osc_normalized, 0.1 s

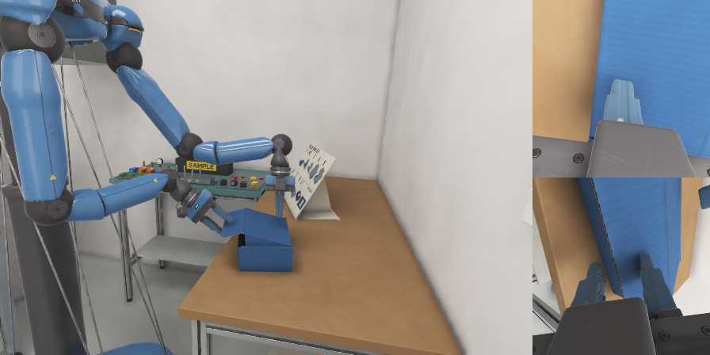R 444 27 98, 77 1 -64, 64 1 77, 39. L 619 61 130, 1 -26 -97, -100 -1 0, 0. Base. Camera 577 -928 507, 0 97 -25, 100 1 3

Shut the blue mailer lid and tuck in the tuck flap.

[0.008, 0.000, 0.007, 0.000, 0.000, 0.000, 0.29, 0.080, -0.037, -0.035, 0.000, 0.000, 0.000, 0.96, 0.000, 0.000, 0.000]
